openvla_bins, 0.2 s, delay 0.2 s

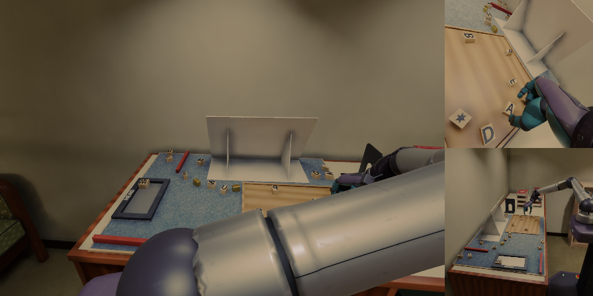R 381 180 711, 0 90 44, -45 -39 80, 27, tips 15 18 124, 15 76 125, 7 43 74, -10 40 66, -22 39 59. Base. Camera 544, -1 -90 -44

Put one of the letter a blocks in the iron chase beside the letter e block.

128 136 132 128 128 128 71 128 128 128 128 128 128 128 128 128 128 128 128 128 128 128 128 128 128
